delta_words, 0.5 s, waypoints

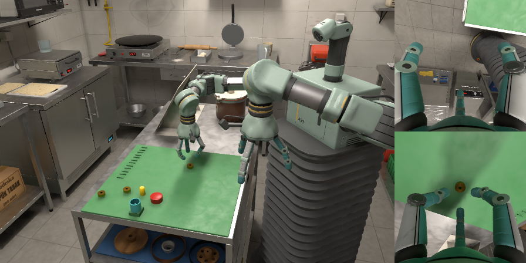R -53 699 1143, 0 100 0, -95 0 30, 48, tips 0 -32 147, 27 16 147, -28 16 146. L 146 477 719, 0 100 0, -39 0 92, 142, tips 0 82 147, 71 -41 147, -71 -41 147. Base. Camera 779, -1 46 89, 100 3 0

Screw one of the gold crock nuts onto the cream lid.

R right 1 down 54 near 3 open 1t500500500i501500499m500500500 L right 0 B500500500
